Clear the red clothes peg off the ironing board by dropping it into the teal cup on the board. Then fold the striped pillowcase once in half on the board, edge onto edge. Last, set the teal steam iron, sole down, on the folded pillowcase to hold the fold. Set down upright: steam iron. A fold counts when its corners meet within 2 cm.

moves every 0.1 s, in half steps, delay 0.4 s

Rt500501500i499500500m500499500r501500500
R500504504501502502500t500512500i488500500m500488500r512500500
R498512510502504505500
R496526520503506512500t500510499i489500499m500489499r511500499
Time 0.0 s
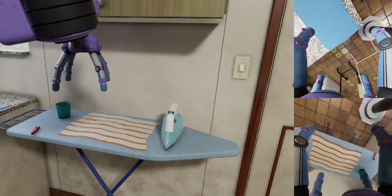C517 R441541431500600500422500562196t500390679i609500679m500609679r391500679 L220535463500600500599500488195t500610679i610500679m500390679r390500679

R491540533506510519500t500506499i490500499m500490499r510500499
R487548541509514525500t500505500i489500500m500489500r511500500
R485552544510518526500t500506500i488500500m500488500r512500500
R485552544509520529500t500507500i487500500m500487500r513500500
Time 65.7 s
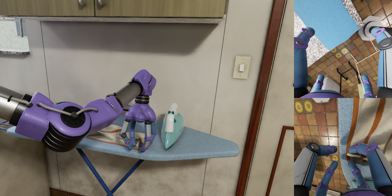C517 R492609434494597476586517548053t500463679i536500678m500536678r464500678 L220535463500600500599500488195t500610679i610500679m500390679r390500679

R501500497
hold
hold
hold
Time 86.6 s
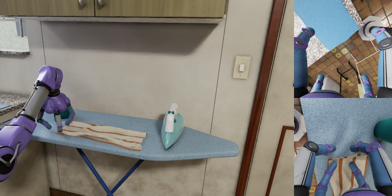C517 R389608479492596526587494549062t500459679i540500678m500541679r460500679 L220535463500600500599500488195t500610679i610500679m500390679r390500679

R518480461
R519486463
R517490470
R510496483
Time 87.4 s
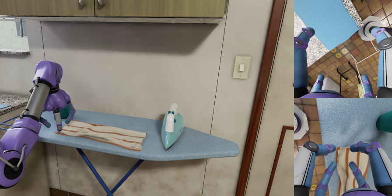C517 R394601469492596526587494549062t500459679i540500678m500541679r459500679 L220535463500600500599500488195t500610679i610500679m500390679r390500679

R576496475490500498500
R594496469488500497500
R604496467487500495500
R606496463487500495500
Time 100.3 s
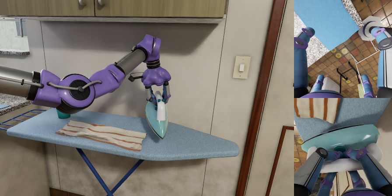C517 R514574473521597514567475570002t500488674i510498672m500509674r490500673 L220535463500600500599500488195t500610679i610500679m500390679r390500679

R428494495500462504500
R428494495499462503500
R428494495499464503500
R428496495499464503500
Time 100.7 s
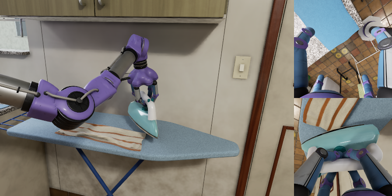C517 R498574472516597519545476586002t500488674i510498672m500509674r490500673 L220535463500600500599500488195t500610679i610500679m500390679r390500679

R428496495499462503500r525502482
R428496495499462503500
R428496495499464503500
R428496495499464503500
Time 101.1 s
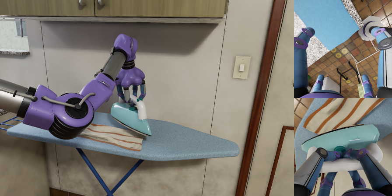C517 R482575472510597523520476595002t500488674i510498672m501509674r490500673 L220535463500600500599500488195t500610679i610500679m500390679r390500679

R429496497496462502500t500517488
R427496498496462502500
R429498497499464503500
R437508497501470502500
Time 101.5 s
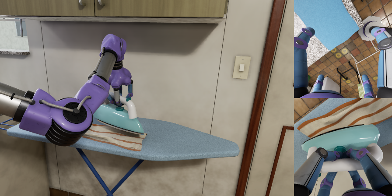C517 R466575471504597525494476597002t500488674i510498672m501509674r490500673 L220535463500600500599500488195t500610679i610500679m500390679r390500679

R453520497501476502500
R471532498498484501500
R488534497498492501500
R497530497
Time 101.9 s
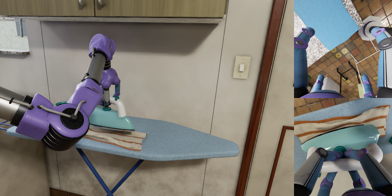C517 R450576471497597524468476592002t500488674i510498672m501509674r490500673 L220535463500600500599500488195t500610679i610500679m500390679r390500679

R499520498
R500512500
R500508500
R499502498
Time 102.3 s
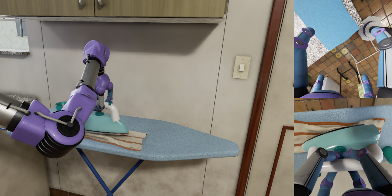C517 R443583470493597523456476587002t500488674i510498672m501509674r491500673 L220535463500600500599500488195t500610679i610500679m500390679r390500679

Rt500517489
hold
hold
R500502500t500509495i487501492m500485491r513501492
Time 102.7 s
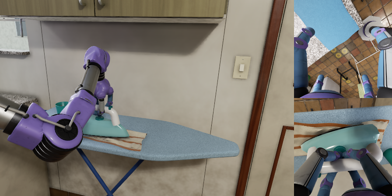C517 R443588470493597523456476587002t500488674i510498672m501509674r491500673 L220535463500600500599500488195t500610679i610500679m500390679r390500679

Rt500500499i499500500m500499500r501500500
Rt500498500i502500500m500502500r498500500
Rt500496499i504500499m500504499r496500499
Rt500489501i512501501m500513501r487500501
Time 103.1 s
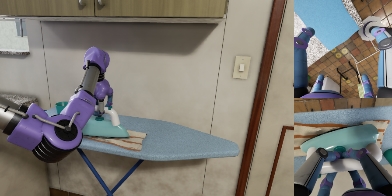C517 R443588470493597523456476587002t500488674i510498673m501509674r491500673 L220535463500600500599500488195t500610679i610500679m500390679r390500679

Rt500481502i530502504m500528503r469500503
Rt500475503i539502504m499537503r462500503
Rt500476503i527501504m499526503r474500503
Ri512501502
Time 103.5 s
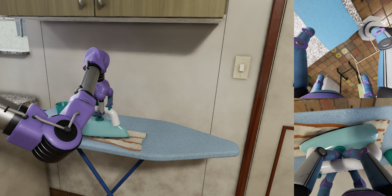C517 R443589470493597523456476587009t500485675i513498673m501513675r488500674 L220535463500600500599500488195t500610679i610500679m500390679r390500679

hold
hold
Rt500499500r500500501
hold
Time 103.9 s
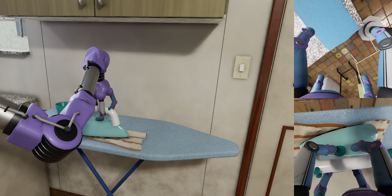C517 R443588470493597523457476587068t500458678i547499678m500546678r453500677 L220535463500600500599500488195t500610679i610500679m500390679r390500679

hold
R502478495
R504456489
R504442485
R503438483
R504438474496500502500
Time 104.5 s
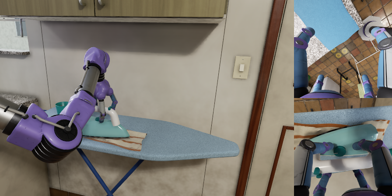C517 R443588470493597523457476587079t500450679i549500679m500549679r450500679 L220535463500600500599500488195t500610679i610500679m500390679r390500679

R504440461
R502444446495500502500
R501448438492498501500
R500454441492498501500
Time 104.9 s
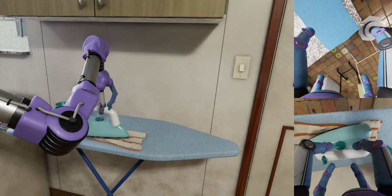C517 R444575467493597523457476587079t500450679i549500679m500549679r451500679 L220535463500600500599500488195t500610679i610500679m500390679r390500679

R501462447493500503500
R501470458493500503500
R500478471
R500488485
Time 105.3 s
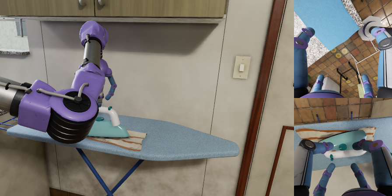C517 R444564455493598519456480588079t500450679i549500679m500549679r451500679 L220535463500600500599500488195t500610679i610500679m500390679r390500679

hold
hold
R500500500
hold
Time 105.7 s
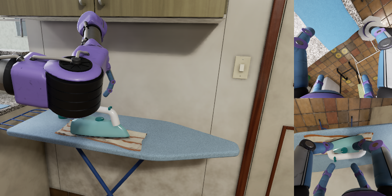C517 R444558447493598516457483588079t500450679i549500679m500549679r451500679 L220535463500600500599500488195t500610679i610500679m500390679r390500679

hold
R501500502
hold
hold
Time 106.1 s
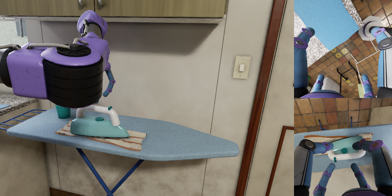C517 R444557447492598516457483588079t500450679i549500679m500549679r451500679 L220535463500600500599500488195t500610679i610500679m500390679r390500679

hold
hold
hold
hold
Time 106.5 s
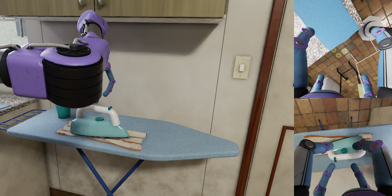C517 R444557447492598516457482588079t500450679i549500679m500549679r451500679 L220535463500600500599500488195t500610679i610500679m500390679r390500679

hold
hold
hold
hold
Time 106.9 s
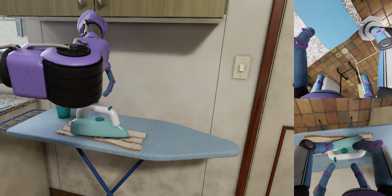C517 R444557447492598516457482588079t500450679i549500679m500549679r451500679 L220535463500600500599500488195t500610679i610500679m500390679r390500679

hold
hold
hold
hold
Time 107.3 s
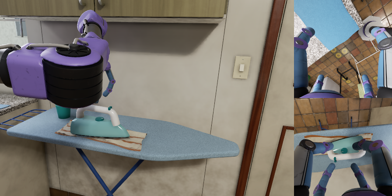C517 R444557447492598516457482588079t500450679i549500679m500549679r451500679 L220535463500600500599500488195t500610679i610500679m500390679r390500679

done
